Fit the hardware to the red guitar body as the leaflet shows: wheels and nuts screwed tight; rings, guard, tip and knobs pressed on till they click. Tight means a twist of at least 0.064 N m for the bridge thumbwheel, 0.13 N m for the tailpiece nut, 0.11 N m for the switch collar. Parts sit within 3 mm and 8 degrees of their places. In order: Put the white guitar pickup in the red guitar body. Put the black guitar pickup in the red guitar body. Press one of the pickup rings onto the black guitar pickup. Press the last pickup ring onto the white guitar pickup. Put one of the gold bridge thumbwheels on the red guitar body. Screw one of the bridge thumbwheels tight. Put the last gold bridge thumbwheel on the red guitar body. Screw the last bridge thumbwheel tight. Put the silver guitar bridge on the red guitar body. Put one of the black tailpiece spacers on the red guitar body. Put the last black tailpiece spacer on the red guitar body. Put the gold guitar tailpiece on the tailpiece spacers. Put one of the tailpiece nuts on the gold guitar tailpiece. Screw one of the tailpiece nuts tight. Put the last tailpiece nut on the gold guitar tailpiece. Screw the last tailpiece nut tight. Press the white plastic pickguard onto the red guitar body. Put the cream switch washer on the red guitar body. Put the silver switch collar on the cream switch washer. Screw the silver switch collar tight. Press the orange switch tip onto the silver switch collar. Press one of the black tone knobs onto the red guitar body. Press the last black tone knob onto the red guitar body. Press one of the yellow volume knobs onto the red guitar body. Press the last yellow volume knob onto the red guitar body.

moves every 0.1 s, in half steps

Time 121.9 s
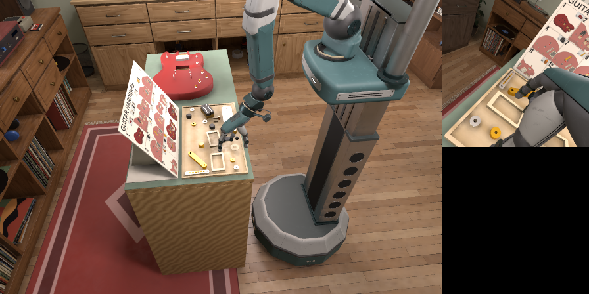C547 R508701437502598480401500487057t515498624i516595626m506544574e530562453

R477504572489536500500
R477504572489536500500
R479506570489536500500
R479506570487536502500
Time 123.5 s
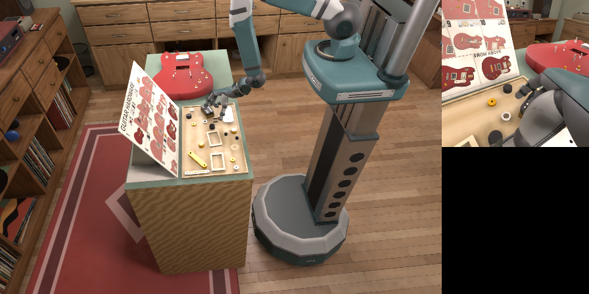C547 R489705493454580461435500576057t515498624i516595626m506544574e519578497

R480508577489530517500
R480506574488528519500
R484506561491524516500
R489506544493516513500
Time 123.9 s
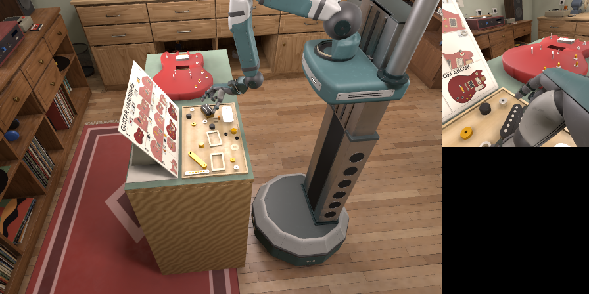C547 R484706507438570465452501587057t515498624i516595626m506544574e519584506

R495502526
R499500510500504503500
hold
R501500501
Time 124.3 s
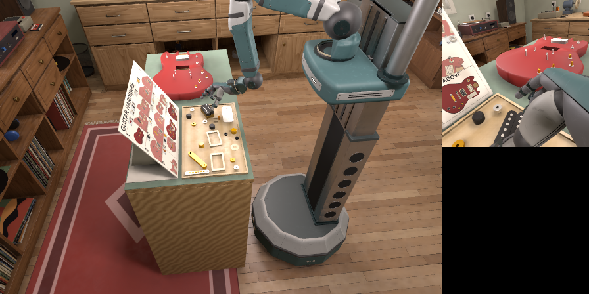C547 R483706511434568467455500589057t515498624i516595626m506544574e519586508

R501502501500500500500
R500518500
R500532500
R500536500
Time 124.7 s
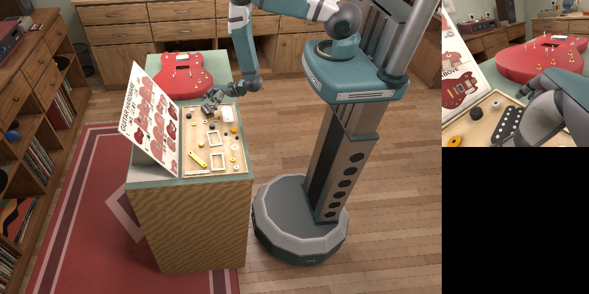C547 R484710511434568467455500589057t515498624i516595626m506544574e519589508

R500530500
R501518501
hold
R500500500
hold
R500500500t500506500i500496500
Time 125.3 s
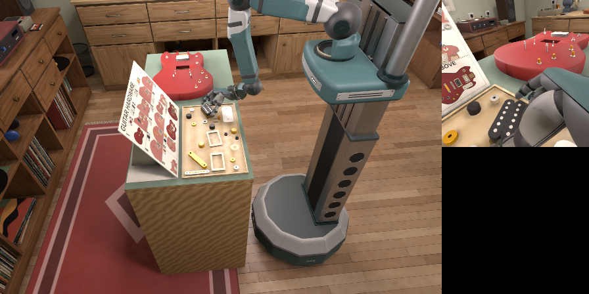C547 R483713511434568467455500589057t515498624i516595626m506544574e518593509

hold
Rt500506500i500496500
Rt500506500i500496500
Rt500501500i500496500
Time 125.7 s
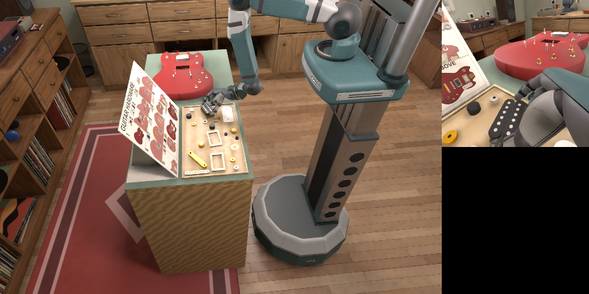C547 R484713511434568467455500589048t515504624i516590626m506544574e518594509

Ri500496500
Rt500501500i499500500
Rt500504500i500499500m500500499
Ri500499500m500500498
Rm500500497
Ri500497500
Rt500503500
Rm500500499
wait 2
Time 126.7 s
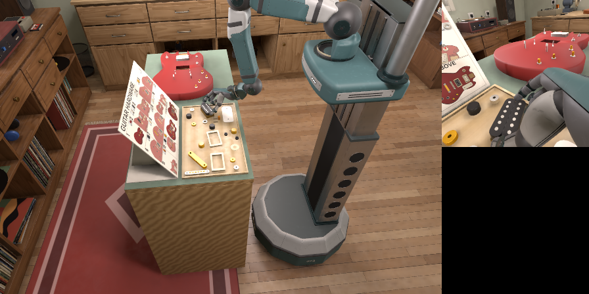C547 R483713511434568467455500589045t515506624i515588625m506544571e518594509

R497498500507492487500
R496496499513486477500
R496496499516480471500
R496496499517480472500
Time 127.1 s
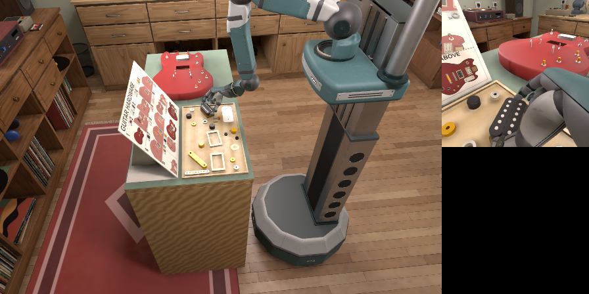C547 R483713511446578467448500585045t515506624i515588625m506544570e519587508

R494496500517478475500
R494496500517476475500
R494496497519476477500
R494496497518474478500
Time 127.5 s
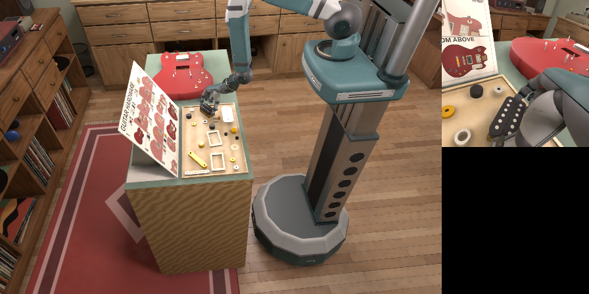C547 R483713511466589471434500575045t515506624i515588625m506544570e521580507

R496498499518474481500
R496498499519472482500
R496498496519472485500
R496498496519470485500
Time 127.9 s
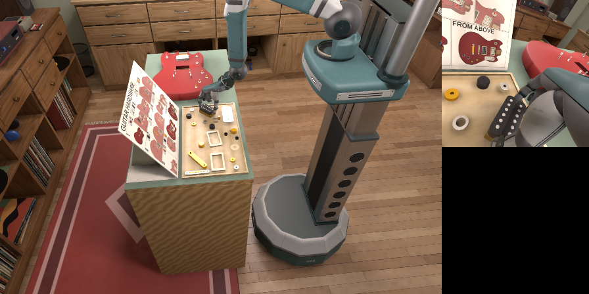C547 R483713511483596478421500561045t515506624i515588625m506544570e522576505

R496498496519470488500
R497498497519470488500
R497500497518470489500
R497500497519470491500
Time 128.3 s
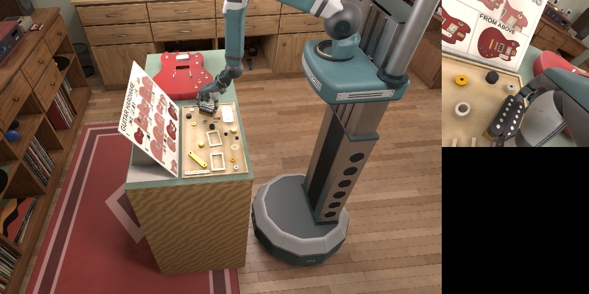C547 R483713511495599490410500543045t515506624i515588625m506544570e522574504

R497500494521470492500
R497500494520468494500
R498500496521470495500
R500500494521470495500
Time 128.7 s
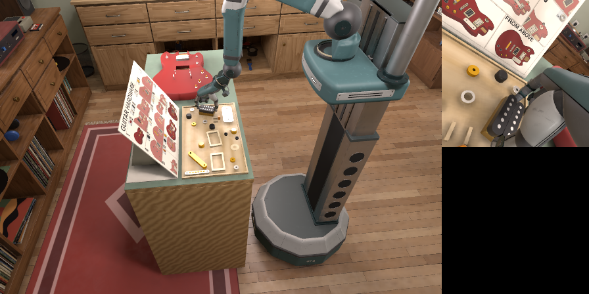C547 R482713510501600504402500522045t515506624i515588625m506544570e522573502

R500500494521470495500
R500500494521470498500
R501500496523470499500
R501500496523470499500
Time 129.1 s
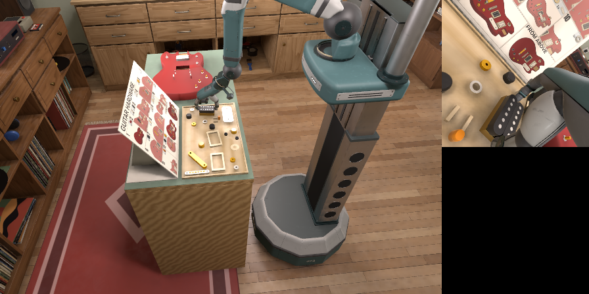C547 R482713510500598517400500503045t515506624i515588625m506544570e522573501

R501500496523470502500
R503502494524470503500
R503502494524472506500
R504502496524472506500
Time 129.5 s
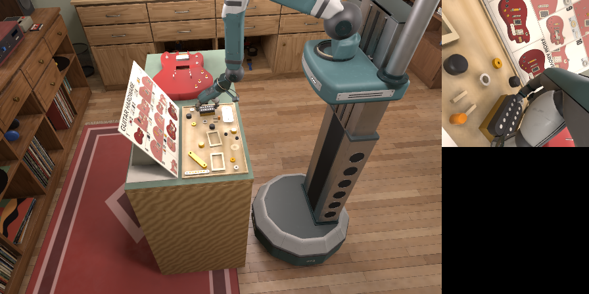C547 R482713510492593535402500479045t515506624i515588625m506544570e521575499

R504502496524474506500
R503502497526474507500
R503502497526476510500
R506502497527476512500
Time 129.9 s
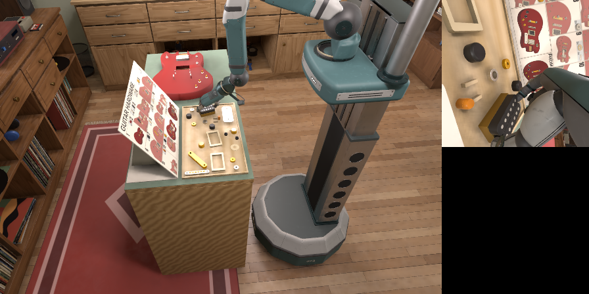C547 R483713510481586547407500463045t515506624i515588625m506544570e519578498

R506504497526478513500
R506504497526480513500
R503502497516488509500
hold
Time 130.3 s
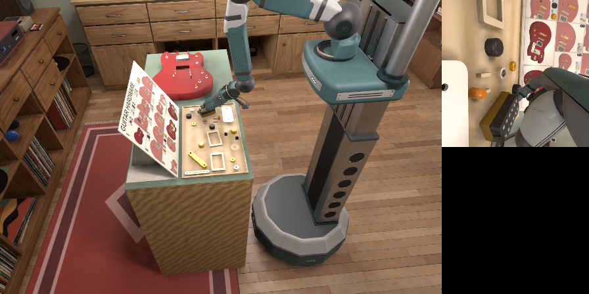C547 R483713509466574558414500449045t515506624i515588625m506544570e517584497

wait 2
Rt500507500i500494500m500500499
Rt500510500i500491500m500500497
Ri500491500
Rt501511500i501490500m500500497
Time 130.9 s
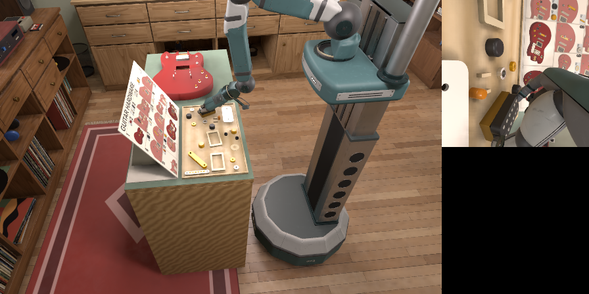C547 R483713509465573558414500449044t515507624i515588625m506544569e517584497

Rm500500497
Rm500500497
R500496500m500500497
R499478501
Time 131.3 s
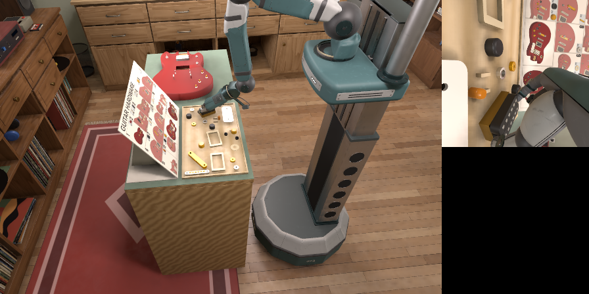C547 R483713509465574558414500449043t516507624i516588625m506544565e517584497

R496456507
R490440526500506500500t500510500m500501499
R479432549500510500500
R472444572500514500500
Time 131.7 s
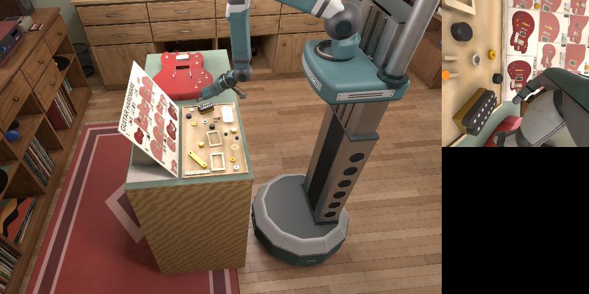C547 R480700516468573560412500453032t516515624i516579625m506545563e522573499

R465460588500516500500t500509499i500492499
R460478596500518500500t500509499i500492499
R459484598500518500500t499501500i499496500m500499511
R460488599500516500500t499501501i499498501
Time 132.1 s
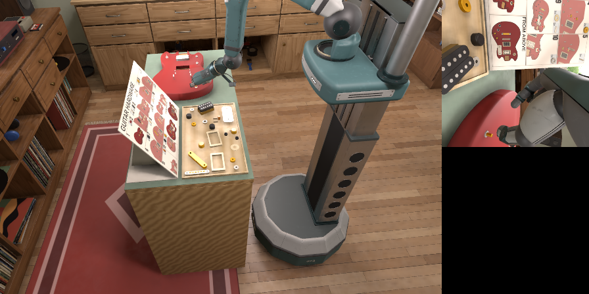C547 R472696535476574563407500465021t515522624i516572625m506543568e526568508

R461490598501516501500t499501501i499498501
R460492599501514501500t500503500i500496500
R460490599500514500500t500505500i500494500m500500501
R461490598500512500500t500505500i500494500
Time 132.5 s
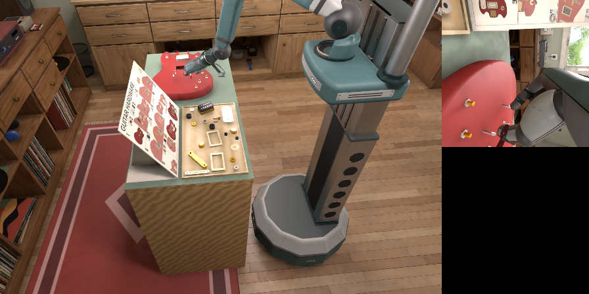C547 R465694553482573566404500473018t515524624i515569625m506543574e529570516

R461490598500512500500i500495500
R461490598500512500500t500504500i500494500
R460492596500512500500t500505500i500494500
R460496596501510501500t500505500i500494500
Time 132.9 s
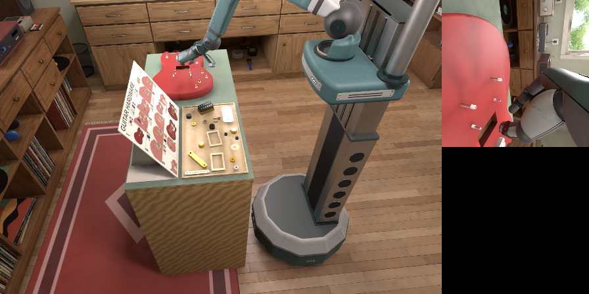C547 R456692576488574567402500483007t515530625i515561626m506543574e530576523

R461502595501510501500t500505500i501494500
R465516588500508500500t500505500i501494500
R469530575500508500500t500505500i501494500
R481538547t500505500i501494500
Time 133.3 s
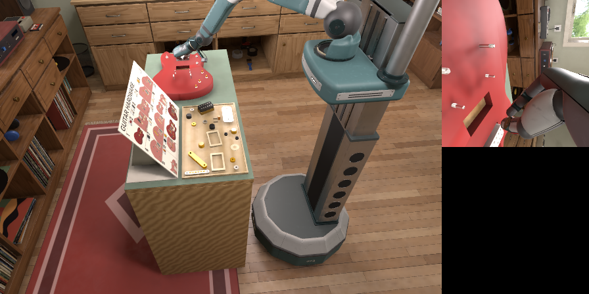C547 R449696593493574567401500489000t515536625i516555626m506543574e530588529

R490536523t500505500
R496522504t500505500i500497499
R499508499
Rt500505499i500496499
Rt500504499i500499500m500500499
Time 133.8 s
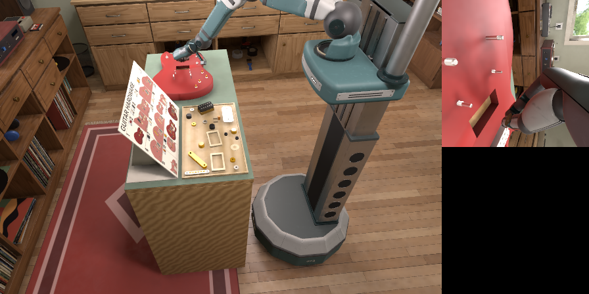C547 R449700595493573568401500489000t515539625i517550625m506543574e529594531

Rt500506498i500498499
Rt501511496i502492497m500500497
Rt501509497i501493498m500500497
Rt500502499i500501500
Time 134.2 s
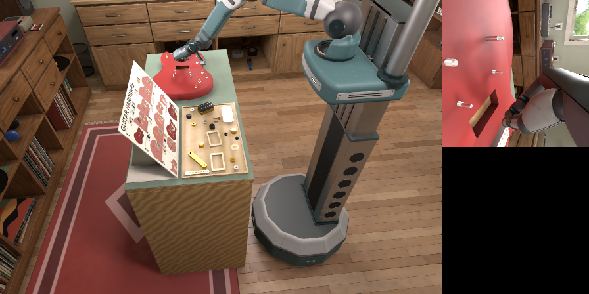C547 R449700595492573568401500489000t515539625i517549625m506543571e529594531

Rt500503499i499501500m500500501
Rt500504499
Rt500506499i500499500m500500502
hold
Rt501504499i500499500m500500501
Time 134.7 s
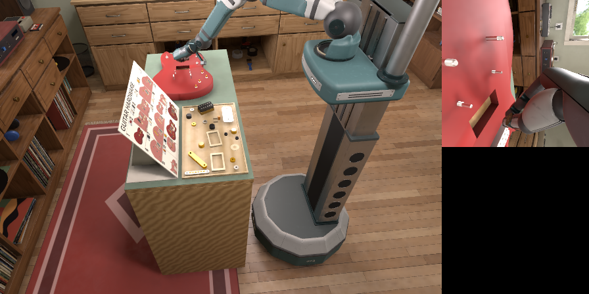C547 R449700595492573568401500489000t515540625i517551626m506543573e529594530

Rt501510497i501492497m500500499
Rt502511497i502491497m500500497
Rt502511496i502490496
R503496494t501508497i501493497
R509486478500498500500t500491501i498510502m500500501
R518478454501496501500t501472502i498529503m500500503
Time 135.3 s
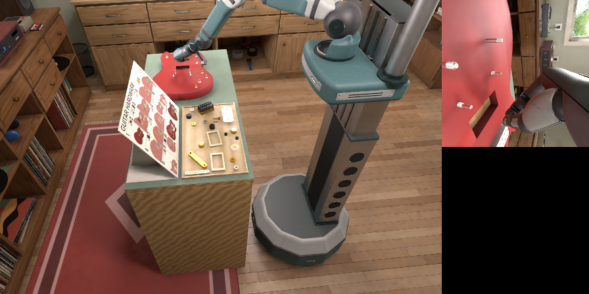C547 R449699593492573568401500488000t515540625i516552626m506543570e529592530

R528484428503492500500t500457500i497539501m500500504
R539496411503490500500i499530499m500500502
R541504402503488500500i500520497m500500502
R543508398503488500500m500500501
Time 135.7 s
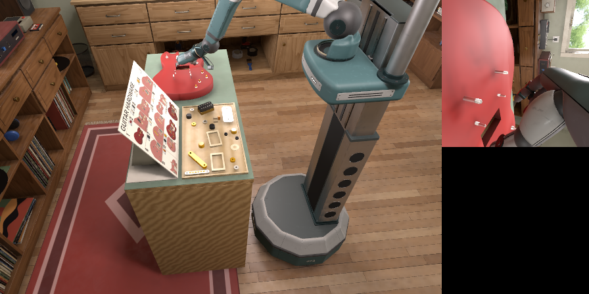C547 R456697576487572568402500481053t515500625i514591627m506543574e529581524

R543512398501488499500
R544512399501486499500
R541512399503486500500
R541512399501484501500
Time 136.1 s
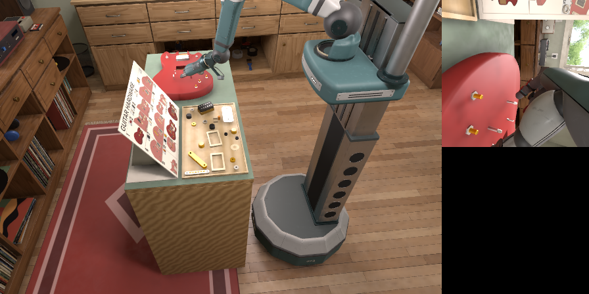C547 R465700555480571568404500472058t514497625i515596626m506543574e527576517

R541512399501484501500
R543512398503484500500
R543514398503482500500
R540514401501482501500
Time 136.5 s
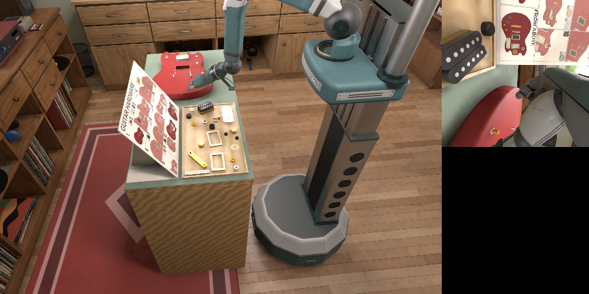C547 R473702534472569566408500461058t514497625i515596626m506543574e524575509

R540516404501482501500
R535518415501482501500
R526518437501486501500
R515518463500492500500
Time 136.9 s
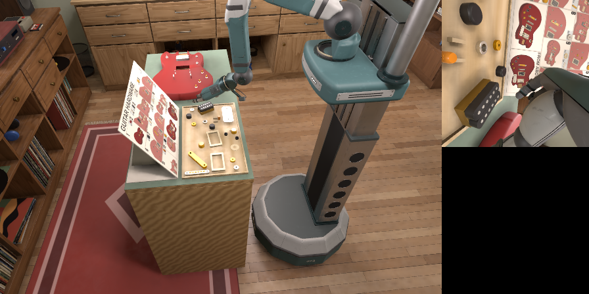C547 R480705517463568564413500450058t515497625i515596626m506543574e520578501

R506510481
hold
hold
hold
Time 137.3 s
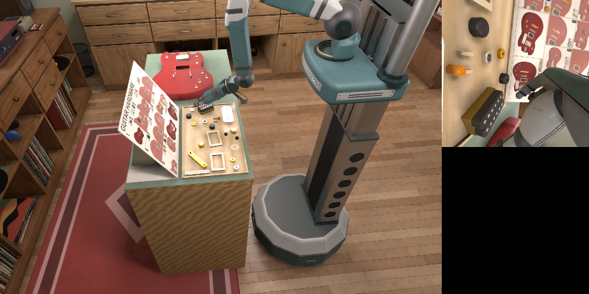C547 R481706514462568563414500449058t515497625i515596626m506543574e519579500

R499518499497502497500
R497534497493504496500
R499538499493504496500
R499530499
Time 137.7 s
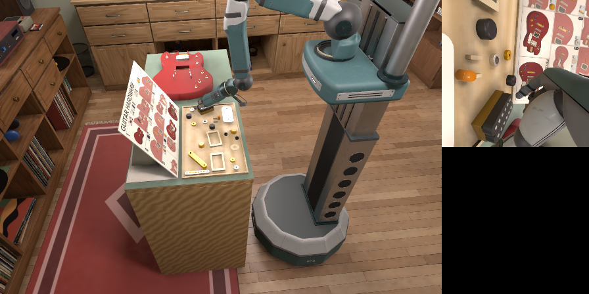C547 R480712514465571561413500450058t515497625i515596626m506543574e518583500

R500518500
R500506500
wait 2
Rt501504500i501496500
hold
Rt500504500i500496500
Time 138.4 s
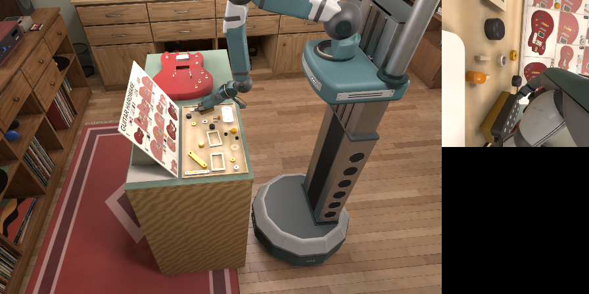C547 R481714514465571561413500451052t515501625i515592626m506543574e517586500

Rt500504500i500496500
Rt500504500i500496500
Rt500504500i500496500
Rt500499500i500496500
Ri500496500
Rt500501500i500499500
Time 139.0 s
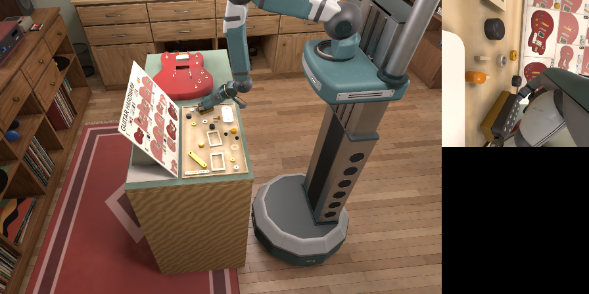C547 R481714514465571561413500451047t515503625i515586626m506543574e517586500

Rt500504500i500499500m500500498
Rm500500497
Rt500503500i500498500
Ri500497500m500500498
hold
Rm500500499
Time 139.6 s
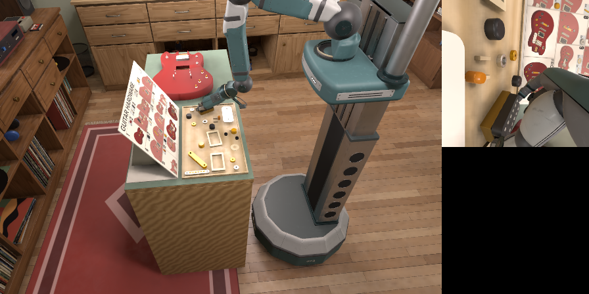C547 R481714514465571561413500451046t515504624i515586625m506543571e517586500

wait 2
Rt500506500i500494500m500500499
Rt500508500i500492500m500500497
Rt500508500i500491500
R500498500t500508500m500500497
R500492500499500499500m500500497
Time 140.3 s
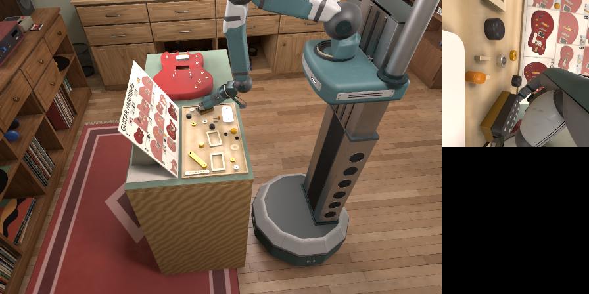C547 R481714514465572561413500451045t515505624i515585625m506543567e517586500

R500484500497502497500m500500497
R500480500494504497500
R500482500m500501498
R500488500
